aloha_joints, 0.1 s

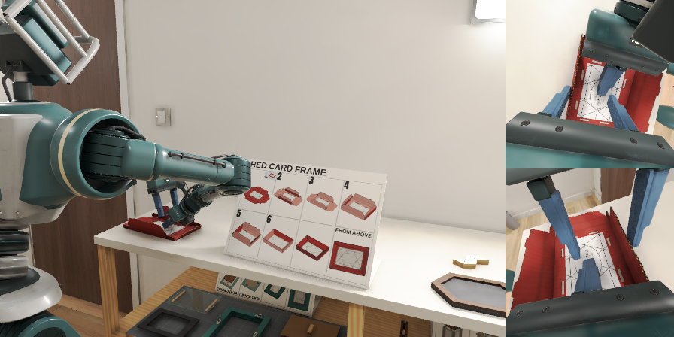R joints 75 28 -105 81 -48 30 -70, 489 27 817, 3 78 -63, 100 -2 1, 0. L joints 80 23 -92 77 -87 71 -37, 517 42 856, -3 -26 -97, -100 1 3, 68. Torso joints 376. Base. Camera -461 -854 1287, 85 48 -21, 50 -87 1
[1.396, 0.394, -1.605, 1.351, -1.526, 1.240, -0.648, 0.62, 1.303, 0.480, -1.837, 1.415, -0.841, 0.520, -1.217, 0.00, 0.376, 0.000, 0.000, 0.000]

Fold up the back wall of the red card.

[1.310, 0.498, -1.557, 1.442, -1.487, 1.127, -0.705, 0.61, 1.296, 0.468, -1.855, 1.397, -0.849, 0.525, -1.212, 0.00, 0.375, 0.000, 0.000, 0.000]
